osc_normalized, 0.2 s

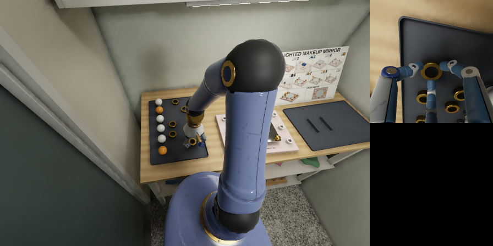R 398 45 28, 0 0 -100, 33 94 0, 35, tips 0 -25 146, 22 13 146, -22 13 146. Base. Camera 14 140 706, 59 -9 -80, -15 -99 0

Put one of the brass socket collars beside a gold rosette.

[0.000, 0.000, 0.083, 0.000, 0.000, 0.000, 0.71, 0.000, 0.000, 0.000, 0.000, 0.000, 0.000, 0.000, 0.000, 0.000, 0.000, 0.000, 0.000]
